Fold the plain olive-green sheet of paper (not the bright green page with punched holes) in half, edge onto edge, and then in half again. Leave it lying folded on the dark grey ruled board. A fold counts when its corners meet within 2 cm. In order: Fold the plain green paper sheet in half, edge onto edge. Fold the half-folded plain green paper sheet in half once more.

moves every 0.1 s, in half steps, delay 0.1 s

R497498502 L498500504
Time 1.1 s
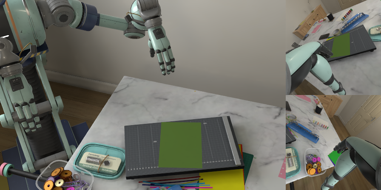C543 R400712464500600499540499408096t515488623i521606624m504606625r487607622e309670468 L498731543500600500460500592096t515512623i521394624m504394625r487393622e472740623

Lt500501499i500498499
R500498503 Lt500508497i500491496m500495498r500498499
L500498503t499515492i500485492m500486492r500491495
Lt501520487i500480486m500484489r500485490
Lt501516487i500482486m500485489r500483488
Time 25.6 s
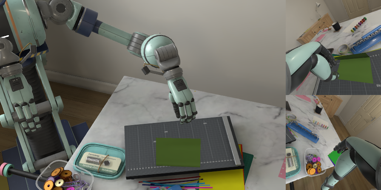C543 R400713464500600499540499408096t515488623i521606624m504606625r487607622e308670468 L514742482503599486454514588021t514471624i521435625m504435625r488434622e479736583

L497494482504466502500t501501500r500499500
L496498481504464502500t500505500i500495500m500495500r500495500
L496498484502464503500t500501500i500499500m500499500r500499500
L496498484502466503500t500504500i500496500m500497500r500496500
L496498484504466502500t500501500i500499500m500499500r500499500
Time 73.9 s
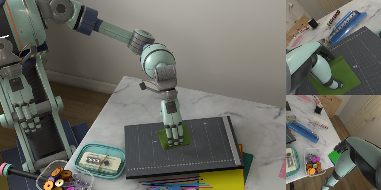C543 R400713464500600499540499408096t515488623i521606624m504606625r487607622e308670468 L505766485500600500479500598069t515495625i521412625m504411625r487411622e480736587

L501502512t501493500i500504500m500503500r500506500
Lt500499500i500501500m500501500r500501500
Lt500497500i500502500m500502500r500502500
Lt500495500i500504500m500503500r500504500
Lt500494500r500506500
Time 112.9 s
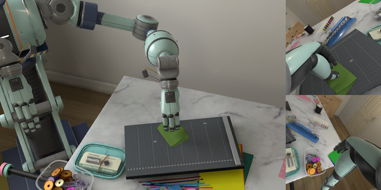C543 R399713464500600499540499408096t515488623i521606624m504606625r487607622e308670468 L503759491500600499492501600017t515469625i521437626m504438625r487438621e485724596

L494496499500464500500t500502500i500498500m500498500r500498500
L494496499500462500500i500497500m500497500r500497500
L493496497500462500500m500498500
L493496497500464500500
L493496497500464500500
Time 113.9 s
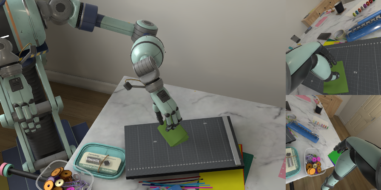C543 R399713464500600499540499408096t515488623i521606624m504606625r487607622e308670468 L501757488501600499435502576021t515471625i521434626m504435625r487434622e484728591

hold
hold
L494510505500510500500
L491520509500522500500
L497528510500526500500
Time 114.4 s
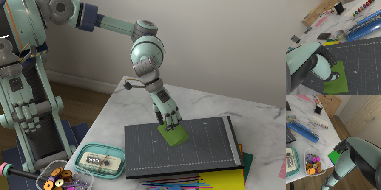C543 R399713464500600499540499408096t515488623i521606624m504606625r487607622e308670468 L500758489501600499437501578021t515471625i521434626m504435625r487434622e484728592

L506530508500526500500
L509532509500520500500
L510530507498514501500
L507528507498508501500
L506522508
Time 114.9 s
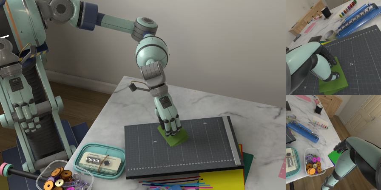C543 R400713464500600499540499408096t515488623i521606624m504606625r487607622e308670468 L502766490501600499455501589021t515471625i521434626m504435625r487434622e484728597

L503518508
L501514504500502500500t500501500
L500510503500510500500
L500508503500520500500t500501500
L501506504500528500500t500501499i500501499
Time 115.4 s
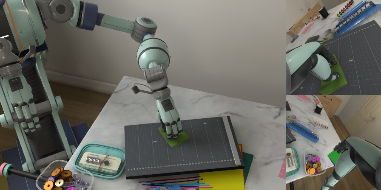C543 R399713464500600499540499408096t515488623i521606624m504606625r487607622e308670468 L503770490500600498459502591022t515471625i521434626m504435625r487434621e483729598

L500506507500530500500
L501506512500532500500
L500506517500530500500i500501500
L500506524500524500500t499498500m500502500r500503500
L499506533500518500500t500492499i500505499m500504499r500505500
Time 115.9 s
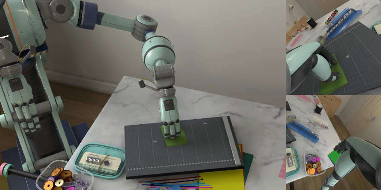C543 R399713464500600499540499408096t515488623i521606624m504606625r487607622e308670468 L503770492500600498486502599021t516470623i521434625m504435625r487434621e484727599

L501506539502510499500t501486496i500509497m500505498r500505500
L499506540t501490497i500508498m500504498r500504500
L498504536t500499500i500503500m500502500r500503500
L500502527t499505502i500499501
L500502517t499507503m500500501r500502500
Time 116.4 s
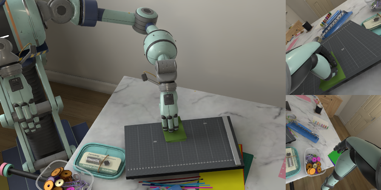C543 R399713464500600499540499408096t515488623i521606624m504606625r487607622e308670468 L503770500501600498494502600003t516458620i521441624m504439624r487440622e485722607

L500504510i500498501r500502500
Lt499506502
Lt499506502m500500501
L499502506i500497501r500501500
L499490506t499508502i500496501m500498500r500498500
L499476506t499511502i500494501m500494500r500493500
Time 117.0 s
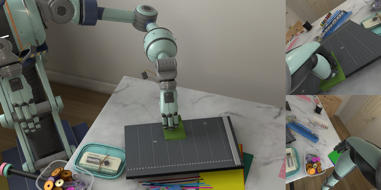C543 R399713464500600499540499408096t515488623i521606624m504606625r487607622e308670468 L503770501501600499494502600005t516461622i521441624m504441625r487443622e485721608

L501468502t500510502i500494501m500492501r500490500
L503468500t500504501i500498501m500497501r500495500
L501478502t500504500i500497500m500497500r500495500
Lt500504500i500497500m500497500r500495500
Lr500496500
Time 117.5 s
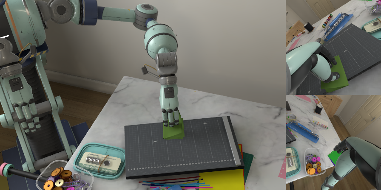C543 R399713464500600499540499408096t515488623i521606624m504606625r487607622e308670468 L503764501501600499494501600023t515472624i521434626m504434625r487434621e485719608

Li500498500m500498500
hold
hold
hold
L501500502t500498500i500502500m500502500r500502500
L503502500t501495500m500501500r500504500
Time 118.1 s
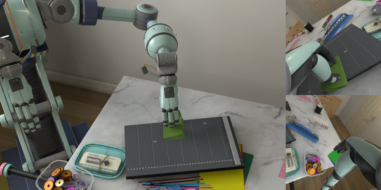C543 R400713464500600499540499408096t515488623i521606624m504606625r487607622e308670468 L503764501501600499494501600030t515476624i521431626m504431625r487430622e485719608

L501504502t500498500m500501500r500501500
L500508503i500501500r500502500
L498514504t500496499i500503499m500502500
L499518506t500499500i500502500m500501500
L501520504t500499500i500501500r500502500
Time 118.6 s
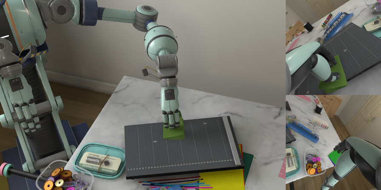C543 R399713464500600499540499408096t515488623i521606624m504606625r487607622e308670468 L503766500501600499494501600022t515471624i521434625m504433625r487434622e485720607

L498520504t500497500i500502500m500501500r500505500e498518477
L498516504
L501510504
L499506508i500502500m500501500r500502500
L498506511i500501500
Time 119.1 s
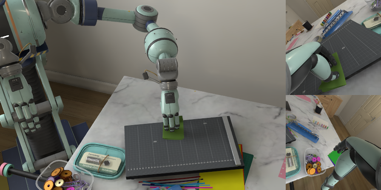C543 R399713464500600499540499408096t515488623i521606624m504606625r487607622e308670468 L503770500501600499494501600019t515469624i521436625m504434625r487439622e485721607

L500506517
L498504521t500501500m500501500r500501500
hold
L500506510
Lt500502501
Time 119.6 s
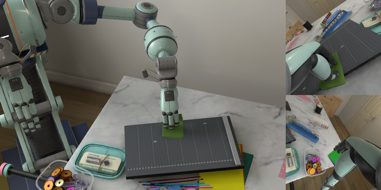C543 R399713464500600499540499408096t515488623i521606624m504606625r487607622e308670468 L503770503501600499494501600016t515467623i521436625m504436625r487441622e485718610

hold
hold
Lr500501500e494534477
Le489546478
Le488550477
Le487552475
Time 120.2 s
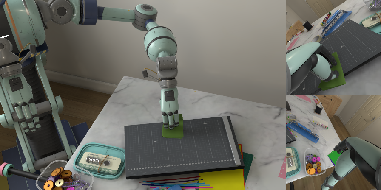C543 R399713464500600499540499408096t515488623i521606624m504606625r487607622e308670468 L503770503501600498494502600016t515467624i521436625m504436625r487442622e484721610

Le485556472
L499506513e485550476
L498506518501498502500
L498506524500496500500
L498506528500494500500
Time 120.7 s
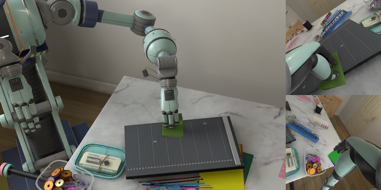C543 R399713464500600499540499408096t515488623i521606624m504606625r487607622e308670468 L503770504500600499493501600016t515467624i521436625m504436625r487442622e482728610

L500508527496494501500
L500508524493496500500i500501500
L500508524484498499500
L500510524473500497500
L499512526466500497500e481520538
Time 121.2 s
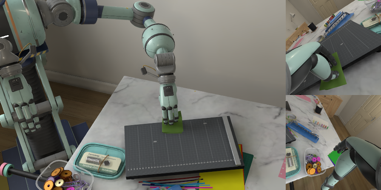C543 R399713464500600499540499408096t515488623i521606624m504606625r487607622e308670468 L503771508501599489491512599016t515467624i521437625m504436625r487442622e482723618

L499514523464500498500e473542534
L499516516464498498500
L499516513463498497500i500501500
L501516512466500497500
L501516509470500497500
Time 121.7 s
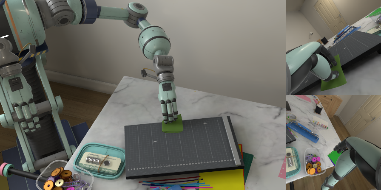C543 R399712464500600499540499408096t515488623i521606624m504606625r487607622e308670468 L502772509504590456492544589015t515467624i521437625m504436625r487442622e474731631

L500516507474498499500
L499516506477498499500
L500516503484500499500
hold
hold
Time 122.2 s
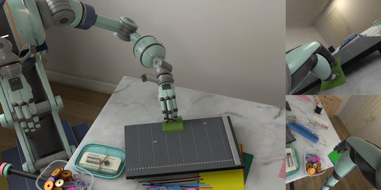C543 R399712465500600499540499408096t515488623i521606624m504606625r487607622e308670468 L503773510506578438493562578015t515467624i521437625m504436625r487442621e461749632

hold
L498514501488500501500
L500516500483500500500
L500512497498500501500
L499506496521500502500
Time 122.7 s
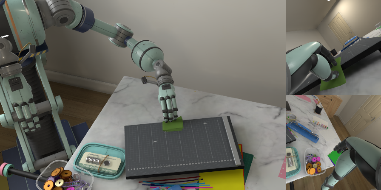C543 R399712465500600499540499408096t515488623i521606624m504606625r487607622e308670468 L503773510507574433493568573015t515467624i521438625m504436625r487442621e455756630

L500504493533502505500e594392497
L498502494536502506500
L496500498538500505500m500499501
L496500501538500505500e563414457
L498498501540500504500t501499500
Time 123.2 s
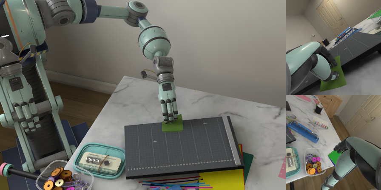C543 R399713465500600499540499408096t515488623i521606624m504606625r487607622e308670468 L503772509504590458492543590016t514469624i521439625m504437624r487443621e474729631

L500498500541500505500
L502500499540500504500
L501500494537500503500
L501498484537500503500r500501500
L501498477537500503500i500499501
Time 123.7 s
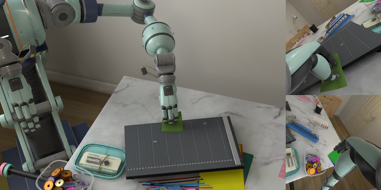C543 R399712464500600499540499408096t515488623i521606624m504606625r487607622e308670468 L503771508501600491491509599016t514470625i521440625m504437625r487442621e483719620

L499498468532500504500
L499498461527500503500
L499498454517500500500t500498500m500500501
L499500451509500499500
L499500451m500501500
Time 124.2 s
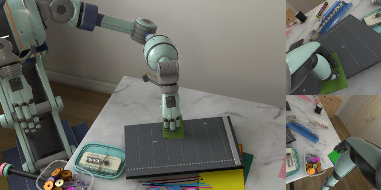C543 R399713464500600499540499408096t515488623i521606624m504606625r487607622e308670468 L504770498499599515491485598014t515468625i521442625m504437625r487443621e483730597

L499500454t500498500i500498501r500501500
L500500456i500499500
L501500460r500502500
L499500471m500501500
L500498483
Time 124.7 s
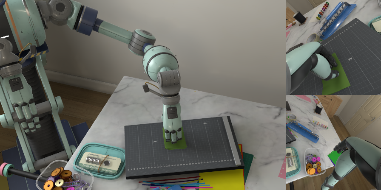C543 R399713464500600499540499408096t515488623i521606624m504606625r487607622e308670468 L504770486499599516491484598011t515466625i521442624m504438625r487444621e481733582

L500484493i500499501
L499468498
L500452503t500499499
L500442503t500503500i500496500m500497501r500491500
L500444503t500506500i500494500m500495500
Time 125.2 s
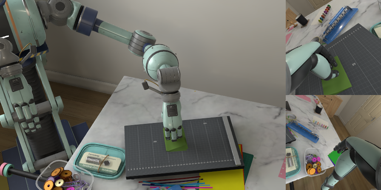C543 R400713464500600499540499408096t515488623i521606624m504606625r487607622e308670468 L504762484499599515491485598011t515466624i521441625m504439625r487445621e481731578

L498456504m500496500r500491500
L498476504
hold
hold
hold
L500498503
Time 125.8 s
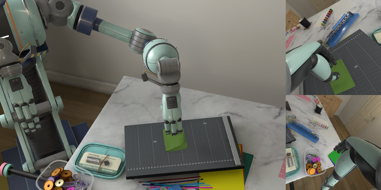C543 R400713464500600499540499408096t515488623i521606624m504606625r487607622e308670468 L504755484499599515491485598022t515472624i521435625m504435625r487434621e482728577

L498498504t500498500i500502500m500501500r500502500
L496502508493504500500t500496500
L496506515484506499500t500492498i500504499m500502499r500504500
L498508518482502498500t500498500i500503500m500502500r500502500
L500510517482498498500t500499500i500501500m500500501r500504500
L499514516486498501500t500497499i500502499m500501500
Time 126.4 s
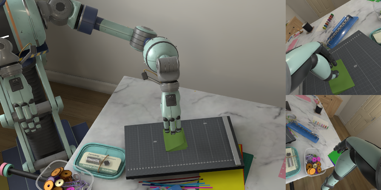C543 R400713464500600499540499408096t515488623i521606624m504606625r487607622e308670468 L504756486500600505493495600014t515467624i521439625m504437625r487438621e482729584

L499518513490500500500t500499500i500502500m500502500
L504522509i500500501m500501500
L505524506t500496499i500502499m500501499
L506528505t500500501i500501500m500502500
L507532503t500499500i500502500m500501500
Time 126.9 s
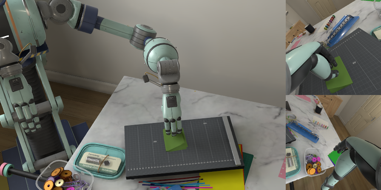C543 R400713464500600499540499408096t515488623i521606624m504606625r487607622e308670468 L505762487501600499493501600009t515464623i521441625m504438625r487440621e482732590

L507532503t501495498i500504499m500502499r500504500
L506528505t500501500i500499500m500501500r501500500
L504522505i500498501r500499500
L499516506t500501501i500499501m500499501r500501500
L497508512498498501500t500494499i500504499m500501500r500504500
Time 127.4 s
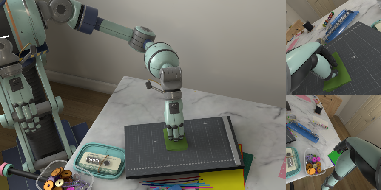C543 R400713464500600499540499408096t515488623i521606624m504606625r487607622e308670468 L507770487500600499493501600007t515463623i521441625m504440625r488441622e481735591

L498504521500496500500t501490497i500507498m500503499
L498504531t501493498i500506498m500502499r500503500
L498504538t500499500i500503500r500502500
L497502544t500503501i500499500
L497502547t500504501i500499500m500499501
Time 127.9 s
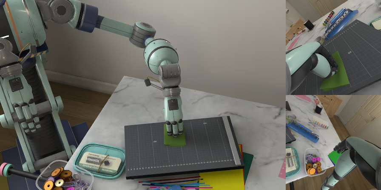C543 R399713464500600499540499408096t515488623i521606624m504606625r487607622e308670468 L506770493501600499491501600000t515457622i521445625m504442624r488446622e481734597

L498502546i500499500r500501500e504488522
L498502546i500499501
L499502543t500504501
L498502538
L499504533498498501500i500499500
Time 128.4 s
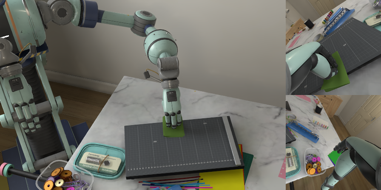C543 R399713464500600499540499408096t515488623i521606624m504606625r487607622e308670468 L505770503501600499491501600002t516460623i521445625m504441625r488447622e483727609

L498506528t500502501
L499506526490500500500
L500506524482500498500t500502501i500499501
L501508526474498499500
L499510526467498499500e484512536
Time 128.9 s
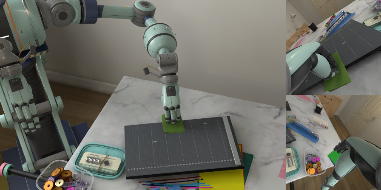C543 R399713464500600499540499408096t515488623i521606624m504606625r487607622e308670468 L505771508501599488491512599003t516460623i521444625m504441625r488447622e483721618

L499512523463500497500
L497512520463500497500
L499514516463498497500e465574520
L499516513464498498500e455592510
L500518510464500498500e442614498
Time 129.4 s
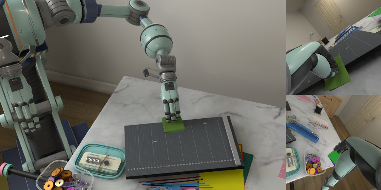C543 R399713464500600499540499408096t515488623i521606624m504606625r487607622e308670468 L505771509504589455492545589003t516460623i521444625m504441625r488447622e476727630

L500520507465500496500
L499520506468500496500
L497520502472500498500
L497518500478500501500
L498516497486500501500
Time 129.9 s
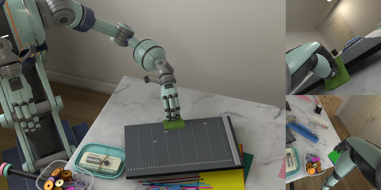C543 R399712465500600499540499408096t515488623i521606624m504606625r487607622e308670468 L505772510507572430493570571002t516460623i521443625m504441625r488447622e457755630

L498516494493500500500
hold
hold
hold
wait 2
L498514494t499505501i500498500m500499500r500497500
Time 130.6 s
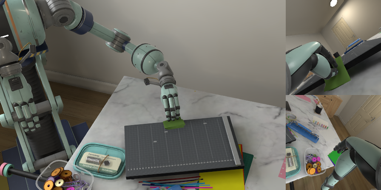C543 R399712465500600499540499408096t515488623i521606624m504606625r487607622e308670468 L505772510507568427494574567003t516460623i521444625m504441625r488447622e452761627

Lt499508501i500495500m500496500r500492500
Lt499510501i500493500m500495500r500490500
Lt499511502i500493501m500495501r500492500
Lt499512503i500492502
Lt499512503i501492502
Lt500510502i501493501
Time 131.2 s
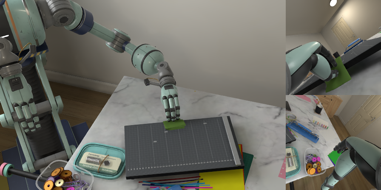C543 R399712464500600499540499408096t515488623i521606624m504606625r487607622e308670468 L505773510507568427494573568013t515466623i521439625m504436625r488436621e451761627

Lt500508501
Li500499500
Li500503500
Lt501505501
L499506498503500500500
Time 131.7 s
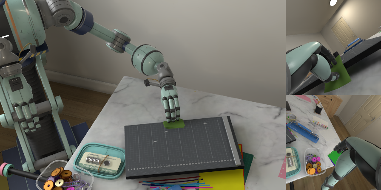C543 R399713464500600499540499408096t515488623i521606624m504606625r487607622e308670468 L505773510507568427494573568021t514472624i522434626m504437625r488436621e451761627

Lt501504501i499502500m499499501
L498508497
L498508494i499502499
L498508494i500502499m500498501
L498508494t501503500
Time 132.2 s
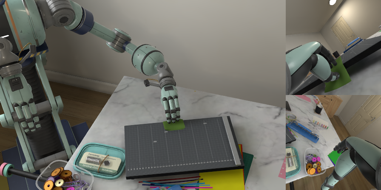C543 R399712465500600499540499408096t515488623i521606624m504606625r487607622e308670468 L505773509507569428494573569020t514472625i521436625m503437625r488436621e452760627

hold
Lt502503501m500499500
Lt502502501
Lt501499500i500501500m500502499r500503500
L499506498503502500500t501497499i500502499m500503499r500506500
L499506498508502501500t501497499
L498504497511500502500i500502500
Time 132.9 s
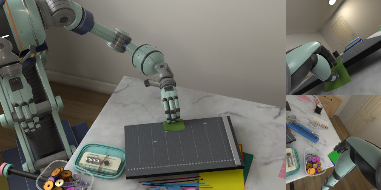C543 R399713464500600499540499408096t515488623i521606624m504606625r487607622e308670468 L505773509507570428494572569019t514471624i521437625m504436625r488439622e453760627

L498500497520500503500
L499496496530500503500e586404503
L498494494534500503500
L496494495535500504500
L495494496538502505500t501496500r500501500
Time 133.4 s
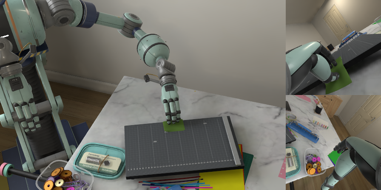C543 R399712465500600499540499408096t515488623i521606624m504606625r487607622e308670468 L505773508505583445493556583018t514472624i521439625m504438625r488441622e468740631

L498494497540502504500
L501496492538500502500m500501500
L503496483537498503500r500501500
L502496472537498503500e503572412
L502498459537500503500t501494499m500500501r500501500
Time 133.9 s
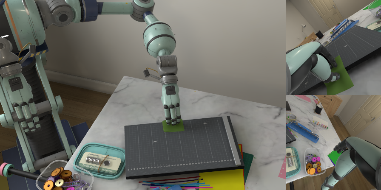C543 R399712465500600499540499408096t515488623i521606624m504606625r487607622e308670468 L505771506502597476491524597018t515474625i521444623m504440624r488443622e482718621

L500498446535500504500
L499496437531500502500t500487498
L498500435526500501500
L501500443520500500500
L499500454514500499500
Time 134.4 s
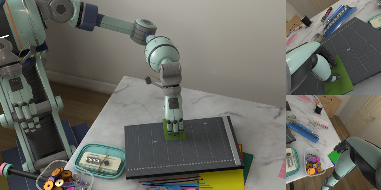C543 R399713464500600499540499408096t515488623i521606624m504606625r487607622e308670468 L506770493499600507490493599018t514473625i521440625m504440625r488444622e482731594

L496498464510500500500
L497498472
L499500481
L499500491
hold
